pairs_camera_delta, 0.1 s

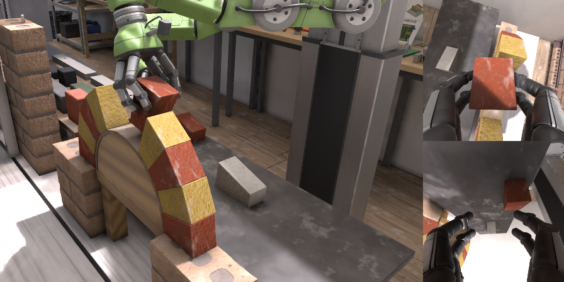R -148 -126 1208, 39 91 -13, 80 -26 54, 70, tips 18 -43 147, 18 43 147, -18 43 147, -18 -43 147. L -114 -76 773, 24 96 12, -62 25 -74, 49, tips 18 32 146, 18 -33 146, -18 -33 146, -18 32 146. Base. Camera 550, 3 -90 -44

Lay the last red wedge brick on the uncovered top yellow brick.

R: position x=+27 y=-6 z=+34 rotation rx=-4.6 ry=-0.5 rz=-3.7 grip=+1 index index_x=+0 index_y=+1 index_z=+0 middle middle_x=+0 middle_y=+1 middle_z=+0 ring ring_x=+0 ring_y=+0 ring_z=+0 | L: position x=-12 y=+9 z=-20 rotation rx=+2.4 ry=+11.4 rz=+0.8 grip=-15 thumb thumb_x=+0 thumb_y=-33 thumb_z=-13 index index_x=+0 index_y=+47 index_z=-22 middle middle_x=+0 middle_y=+47 middle_z=-22 ring ring_x=+0 ring_y=-46 ring_z=-22 | base forward=+0 left=+0 turn_left=+0.0
